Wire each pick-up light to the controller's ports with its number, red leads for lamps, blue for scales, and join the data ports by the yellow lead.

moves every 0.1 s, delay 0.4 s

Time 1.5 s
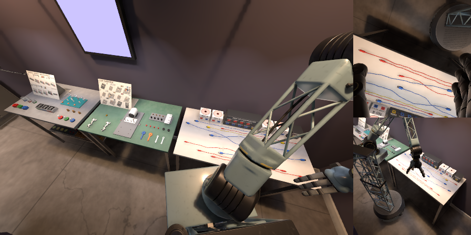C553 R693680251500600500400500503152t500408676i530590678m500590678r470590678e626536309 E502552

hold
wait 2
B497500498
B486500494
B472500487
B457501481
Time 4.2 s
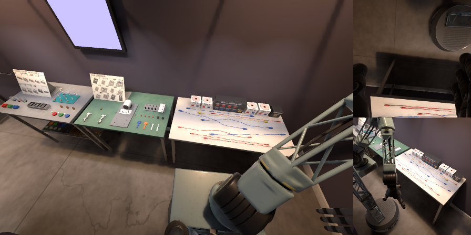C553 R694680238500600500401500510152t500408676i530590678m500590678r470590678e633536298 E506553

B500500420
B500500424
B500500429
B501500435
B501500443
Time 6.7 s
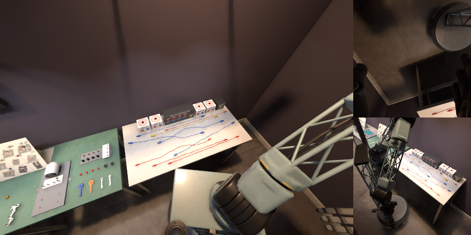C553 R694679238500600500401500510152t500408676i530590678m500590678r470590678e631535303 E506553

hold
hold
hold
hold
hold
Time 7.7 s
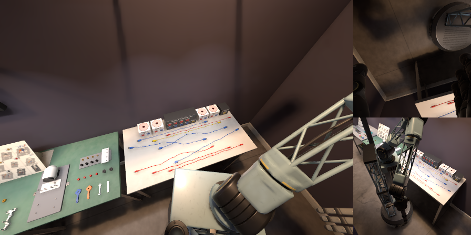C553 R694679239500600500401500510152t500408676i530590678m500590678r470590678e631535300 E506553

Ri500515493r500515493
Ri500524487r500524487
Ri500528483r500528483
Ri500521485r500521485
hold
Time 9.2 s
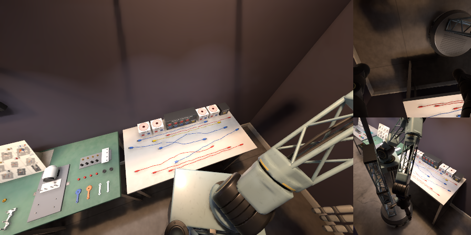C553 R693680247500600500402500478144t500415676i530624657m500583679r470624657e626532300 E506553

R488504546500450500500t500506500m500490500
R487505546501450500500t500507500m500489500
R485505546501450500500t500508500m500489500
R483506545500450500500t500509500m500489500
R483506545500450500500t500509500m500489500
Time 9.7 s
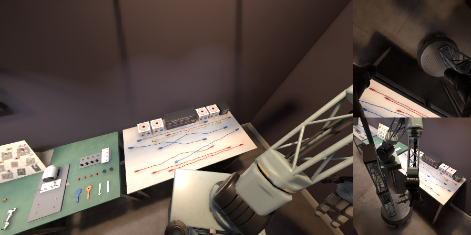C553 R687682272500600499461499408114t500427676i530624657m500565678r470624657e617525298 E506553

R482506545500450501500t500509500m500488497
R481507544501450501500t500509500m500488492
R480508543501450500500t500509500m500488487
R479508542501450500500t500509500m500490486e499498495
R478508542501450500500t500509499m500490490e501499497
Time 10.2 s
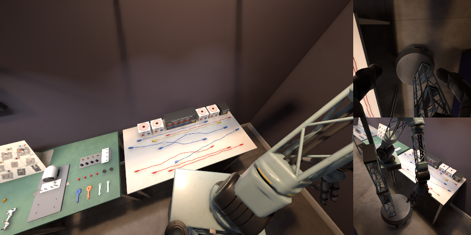C553 R679685293500600499539499408088t500438676i530624657m500549677r470624657e612521297 E506553

R477509541500451501500t500510495m500490495e502501500
R476510541500451501500t500511490m500490498e502502503
R475511540501450501500t500511486m500494500
R475511540501450500500t500510486m500495500
R475511538501450500500t500510491m500497500
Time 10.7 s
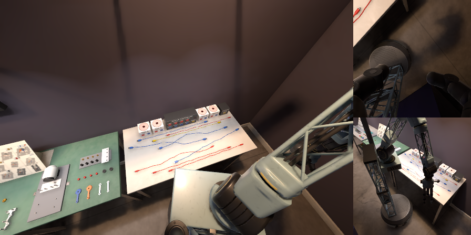C553 R667690316500600499598500480054t500453674i530624657m500529660r470624657e611521297 E506553

R474511539500450500500t500508496
R473512538500450500500t500507499
R472513537500450501500t500506500
R472513537501451501500t500506500
R472513536501451501500t500503500i500499500m500497499r500499500
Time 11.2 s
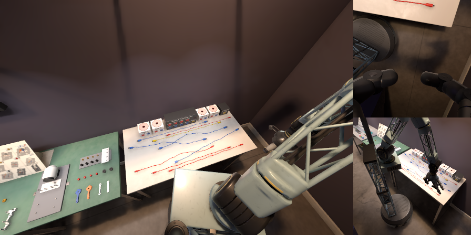C553 R656695334500600499582500557033t500467658i530624657m500523660r470624657e612523300 E506553

R471514536501450500500t500500501i500500499m500499500r500500499
R470514536500450500500t500499500i500501499r500501499
R470515536500450500500t500503499i500499501m500496498r500499501
R470515535500450500500t500502500i500501500m500501500r500501500
R470516534501450500500
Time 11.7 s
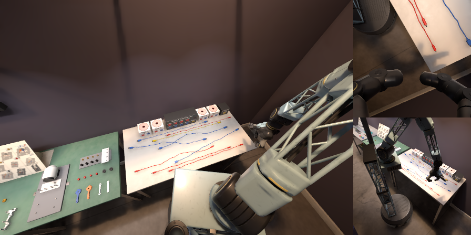C553 R642701352500600500509500600025t500474658i530623658m500521660r470623658e615528307 E506553

R470516533501450501500
R469516533500450500500
R470516532500451500500e511522519
R472516530500455500500
R476514526501461500500
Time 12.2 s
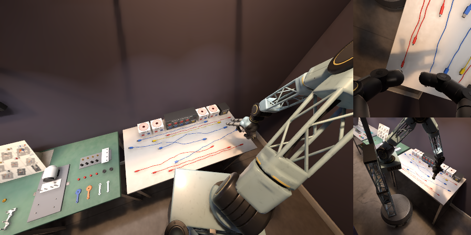C553 R626709370500600500428500569024t500475658i530625657m500522660r470625657e619537317 E506553

R482510520501471500500
R486507514501480500500
R492504507500489500500
hold
hold
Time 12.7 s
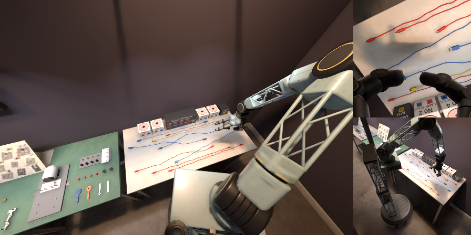C553 R613716384500600500400500503024t500475658i530625657m500522660r470625657e622547326 E506553

hold
R495507502501500501500
R489515507502499501500
R482525517504497503500
R477531528507496504500
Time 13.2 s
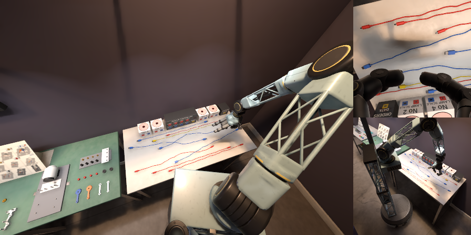C553 R611717386500600500400500493024t500475658i530625657m500522660r470625657e623548327 E506553

R473535536509495505500
R471536540509494505500
R471536544510494505500
R471536545510494506500
R473536546510494506500
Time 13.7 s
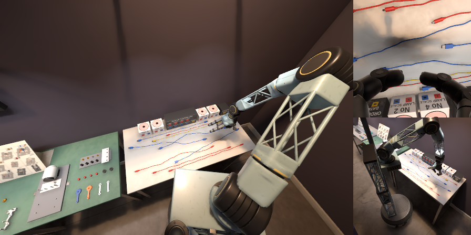C553 R602730396495600507401495488024t500475658i530625657m500522660r470625657e622559337 E506553

R474536545510494507500
R477536542510495507500
R481536536509496506500
R488533525507497504500
R494527514505498503500
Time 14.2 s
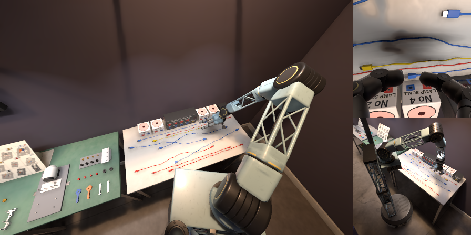C553 R588748418483596521403488477024t500475658i530625657m500522660r470625657e624580350 E506553

R499516506
hold
hold
hold
hold
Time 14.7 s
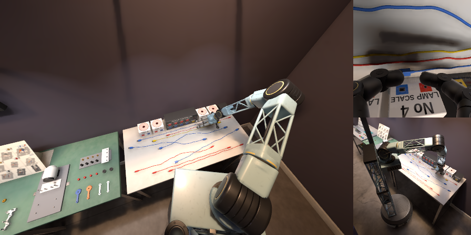C553 R582762429475593528406484471024t500475658i530625657m500522660r470625657e628600354 E506553

R500501499
R500503499500499500500
R500505499
R501505499
R501505499
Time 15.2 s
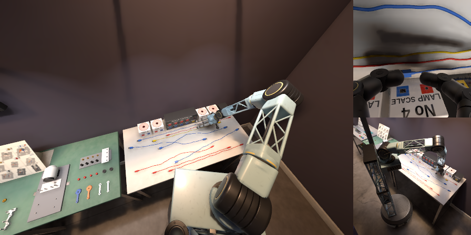C553 R582762429475592529406484471024t500475658i530625657m500522660r470625657e627599355 E506553

R501505499499499499500
R501506499
R501505499
R500506499
R500505500
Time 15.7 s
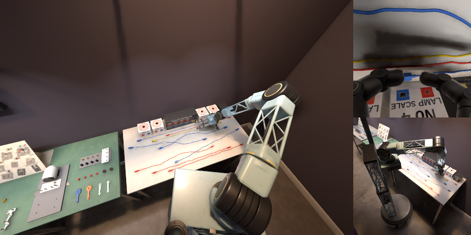C553 R582765429475593528406484470024t500475658i530625657m500522660r470625657e628602355 E506553

R500506500
R500505500
R500505500
R500505500
R500506500
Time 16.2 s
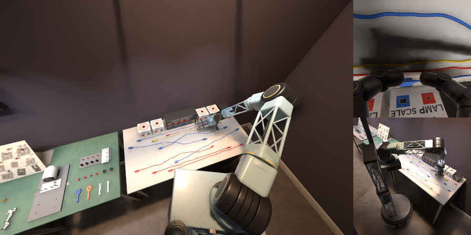C553 R583768428476593528406484469024t500475658i530625657m500522660r470625657e628604356 E506553

R500506500
R499506500
R499506499
R500500500
R499499500
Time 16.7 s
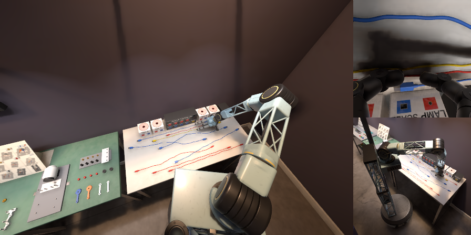C553 R583771429476593528406485469024t500475658i530625657m500522660r470625657e627606356 E506553

hold
hold
hold
hold
R499500491
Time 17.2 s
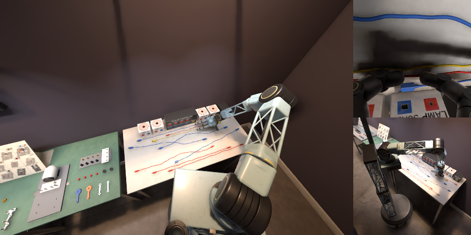C553 R583771429476593528406485469024t500475658i530625657m500522660r470625657e627606357 E506553

R500500482
R501500473
R502499468
R503500464
R502500463
R502500463
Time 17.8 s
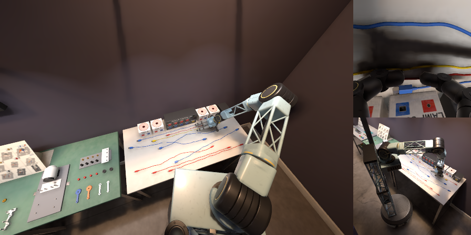C553 R583771424476593528406485469024t500475658i530625657m500522660r470625657e625602357 E506553

R502500465
R502500470
R501498478
R502491489500502500500
R504482499499507499500
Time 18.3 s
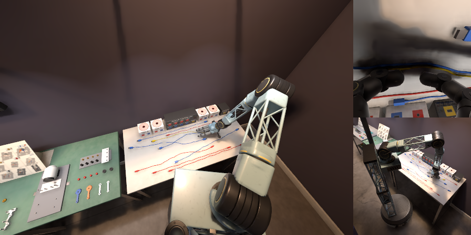C553 R584770406476593528406485470024t500475658i530625657m500522660r470625657e615593361 E506553

R511479509498514498500
R518482516498521497500
R526489521497525496500
R529494524497527496500
R531498525496528496500
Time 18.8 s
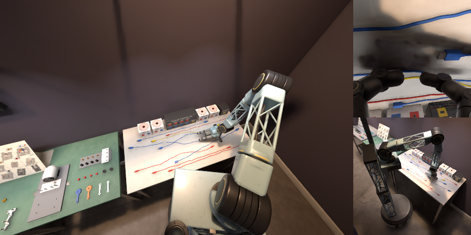C553 R586766400478593529404485476024t500475658i530625657m500522660r470625657e608586362 E506553

R531500525496528496500
R530502525496527496500
R527503523497525497500
R522506518497520498500
R517508513498513498500
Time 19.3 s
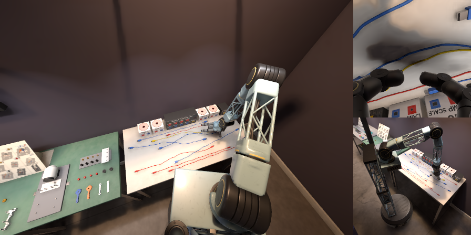C553 R600762410497596529403490520024t500475658i530625657m500522660r470625657e598583365 E506553

R510507507499506499500
hold
R500500500
hold
hold
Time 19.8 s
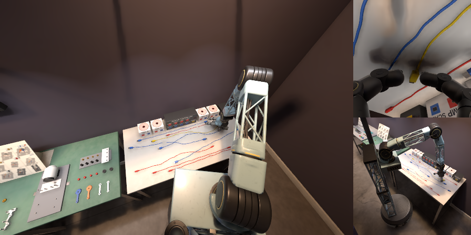C553 R611765420509597523415495553024t500475658i530625657m500522660r470625657e592588368 E506553

R502494495500499500500t500499500m500502500
R504488490500497500500
R504483490500491500500
R501486497500486500500
R498498509499483500500
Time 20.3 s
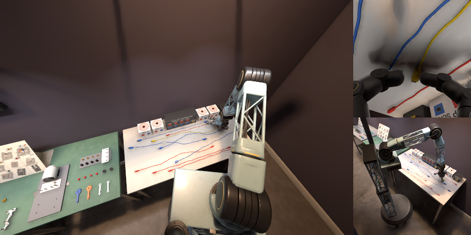C553 R612765420509597523415495552024t500475658i530625657m500522660r470625657e593587368 E506553

R495510520499483500500
R493516522500487500500
R495514517500492500500
R497507509501496500500
R499502503
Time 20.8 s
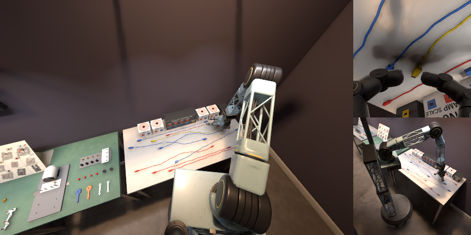C553 R612760419505597524406496534027t500474658i530625657m500524660r470625657e601585365 E506553

hold
hold
R500500500
R501501500t500498500m500501500
R502502500
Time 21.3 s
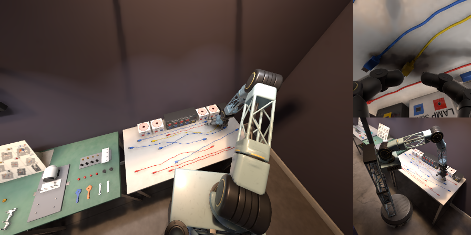C553 R610765425502597524403496524027t500474658i530625657m500524660r470625657e603590365 E506553

R502503500
R502504500
R501504500499499500500
R502504500
R501504500
R500505500
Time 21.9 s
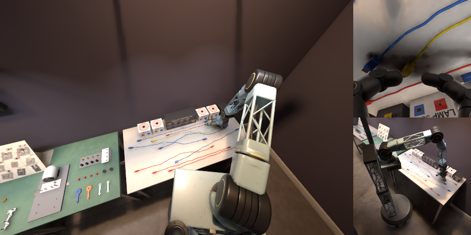C553 R610766425502597525403496524029t500473658i530625657m500525660r470625657e604591365 E506553

R499505500
R500506500
R500506500
R500506500
R500505500
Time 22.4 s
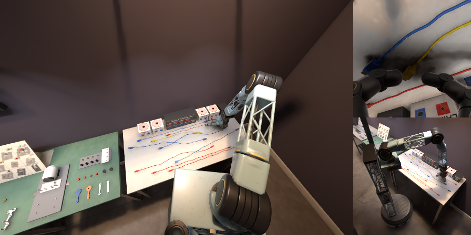C553 R611769425502597524403496523029t500473658i530625657m500525660r470625657e605593366 E506553

R500506499
R500506500
R500500500
hold
hold
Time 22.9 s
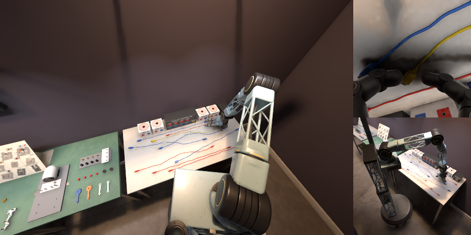C553 R611771425502597524403496523029t500473658i530625657m500525660r470625657e605596366 E506553

hold
hold
hold
Rt500502500m500499500
R501501500t500505500m500496500
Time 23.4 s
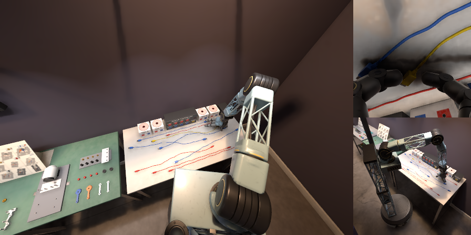C553 R611771425502597524403496523029t500473658i530625657m500525660r470625657e604596367 E506553

Rt500506500m500495500
R500501500m500495500
Rt500503500m500495500
Rt500502500m500495500
R500501500t500503500m500495500
Rt500504500m500495500
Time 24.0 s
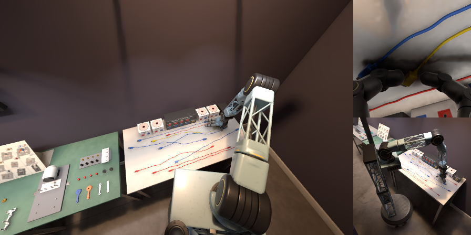C553 R611772425502597524403496523020t500478658i530625657m500521660r470625657e605596366 E506553

Rm500495500
R500500500t500502498i500499501m500496498r500499501
Rt500507495i500496503m500487492r500496503
Rt500513491i500492506m500479485r500492506
Rt500514491i500492506m500477485r500492506
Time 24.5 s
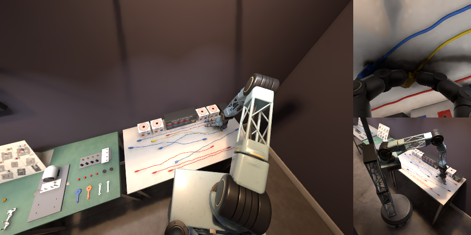C553 R611772425502597524403496523012t500480659i530625657m500515660r470625657e605597367 E506553

Rt500513493i500492506m500479488r500492506
Rt500515492i500492506m500477486r500492506
Rt500515491i500510491r500511490
Ri500514487m500477485r500515487
Rr500515487
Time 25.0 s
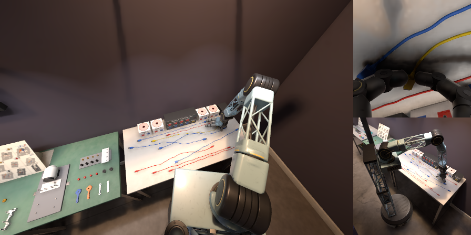C553 R611772425502597524403496523009t500481658i530619662m500514660r470616664e605597366 E506553

Ri500505495r500506495
Ri500498502r500499501
Ri500497503
hold
hold
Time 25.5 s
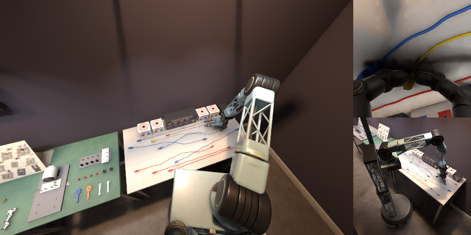C553 R611772425502597524403496523009t500481658i530629652m500514660r470630652e605597366 E506553

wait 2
Rt500508496m500488493
Rt500499500m500499500
Rm500501500
Rt500499500
Rt500498500m500502500
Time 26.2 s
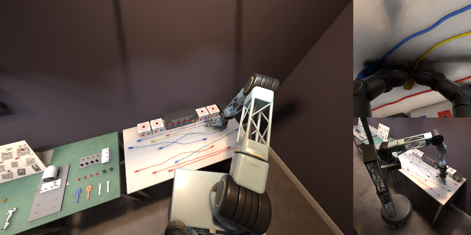C553 R611772425502597524403496523009t500481658i530627655m500514660r470627654e605597367 E506553

Rm500503500
Rt500495500i500499501m500506500r500499501
Rt500497500r500498502
Ri500499502
hold
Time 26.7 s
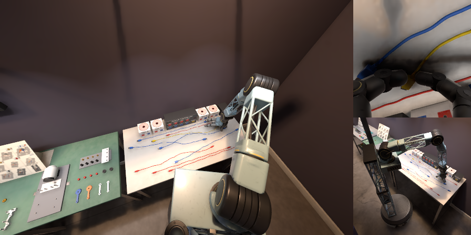C553 R611772425502597524403496523013t500480658i530627655m500516660r470627654e605597367 E506553

Rr500499501
hold
hold
hold
R500499500
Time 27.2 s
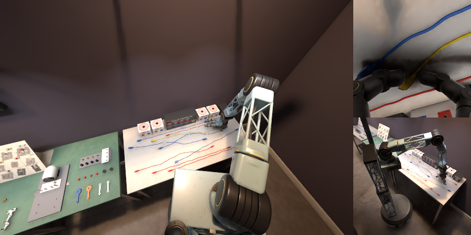C553 R611772425502597524403496523020t500477658i530625657m500521660r470625656e605597367 E506553

R500499502
R501498503
R501499504
R501499503
hold
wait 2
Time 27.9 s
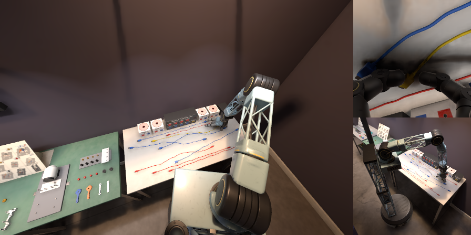C553 R612772426502597524403496523021t500477658i530624658m500521660r470625657e605597366 E506553

hold
R501501501t500504500i500501499m500496500
R503502503t500506500m500494500
hold
R502501501t500504500m500494500
R500501500t500504500m500499500
R500502500t500505496i500499500m500489494r500497503
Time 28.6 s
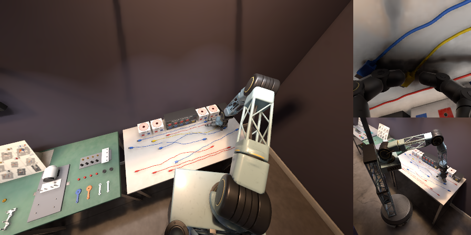C553 R612772427502597524403496523018t500478658i530624658m500519660r470625657e606597366 E506553

Rt500511492i500496503m500479486r500493506
Rt500516489i500493506m500471479r500493506
Ri500491507m500472480r500492506
Rt500518489i500491507m500471480r500492506
Rt500518488i500490507m500471480r500492506
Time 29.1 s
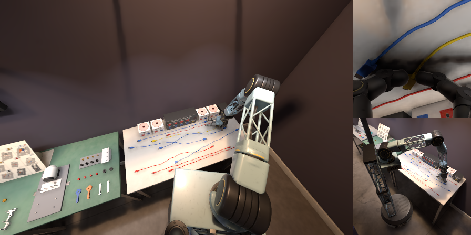C553 R612772428502597524403496523010t500482658i530622660m500515661r470624658e607598366 E506553

Ri500508493r500511490
R501502499500500499500i500509492r500515487
Ri500508493r500515487
R500501500r500506494
Rr500499501
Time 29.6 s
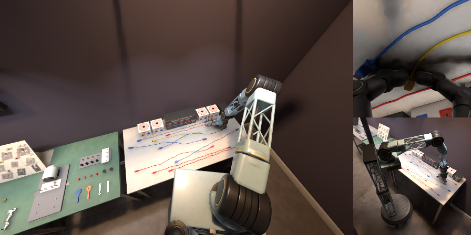C553 R612772428501597524403495523009t500482658i530618663m500514661r470614666e609598365 E506553

Ri500499501r500497503
hold
hold
hold
hold
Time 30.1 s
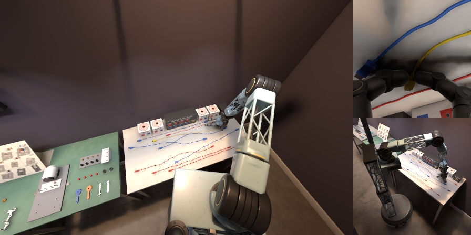C553 R612772428501597524403496523009t500482658i530627655m500514661r470628654e607598366 E506553

R501491500500498500500
R503479501500495500500
R512468504501489500500
R521466507501483500500
R534473513501479500500e559499465
R542481517500478501500e561514464
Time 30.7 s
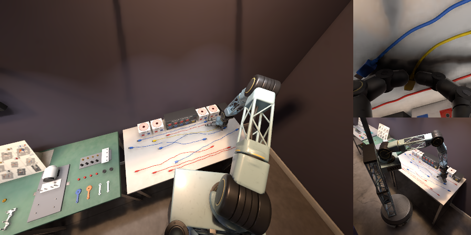C553 R613769428501597524402496520008t500482658i530626656m500514661r470626656e609595364 E506553

R546491522500477501500
R549496526501476501500
R542507529501476501500
R531518532502478501500
R513525529502483501500
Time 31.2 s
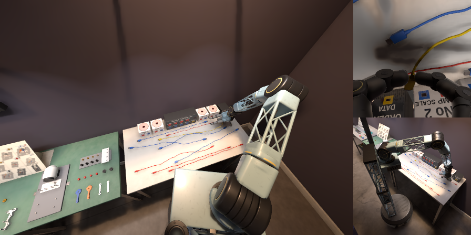C553 R628757435493597524401496486008t500482658i530626656m500514661r470626656e634596349 E506553

R502524522501488500500
R497515513
R498507505501498499500
hold
hold
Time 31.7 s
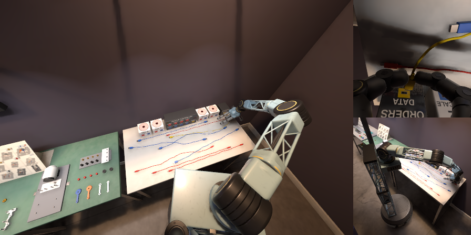C553 R641765448483596521412495453008t500482658i530626656m500514661r470626656e645625343 E506553

hold
R499500501
hold
R498499505501500500500
R496499510
